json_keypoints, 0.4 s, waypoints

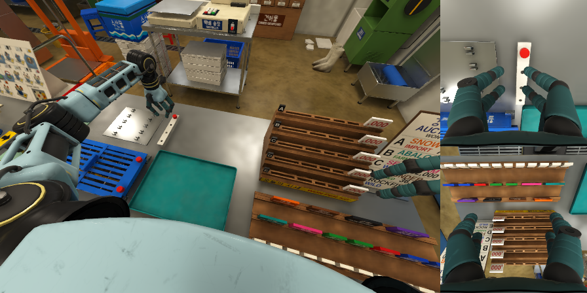R 284 -312 312, 0 0 -100, 0 100 0, 112, tips 19 -66 131, 19 66 131, -19 66 131, -19 -66 131. L 542 395 90, -1 0 -100, 0 -100 0, 30, tips 19 23 131, 19 -23 131, -19 -23 131, -19 23 131. Base. Camera 126 17 573, 52 14 -84, 25 -97 0
{"right": {"points": [283.9, -312.2, 432.3, 283.7, -378.2, 312.4, 283.7, -246.5, 312.2], "thumb": [18.6, -65.9, 131.1], "index": [18.6, 65.7, 131.2], "middle": [-18.6, 65.7, 131.2], "ring": [-18.6, -65.7, 131.2]}, "left": {"points": [542.3, 395.4, 210.2, 541.6, 370.1, 90.3, 541.5, 420.3, 90.2], "thumb": [18.8, 23.4, 130.8], "index": [18.6, -22.9, 131.1], "middle": [-18.6, -23.1, 131.1], "ring": [-18.6, 23.1, 131.1]}, "base": [0.0, 0.0, 0.000]}

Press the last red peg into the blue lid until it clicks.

{"right": {"points": [283.7, -312.3, 432.3, 283.5, -378.2, 312.4, 283.5, -246.5, 312.2], "thumb": [18.6, -65.8, 131.2]}, "left": {"points": [558.5, 371.5, 202.9, 558.8, 346.1, 82.9, 558.8, 396.6, 82.9], "index": [18.6, -23.7, 130.9], "middle": [-18.6, -22.7, 131.2], "ring": [-18.6, 22.7, 131.4]}, "base": [-0.1, 0.0, 0.000]}
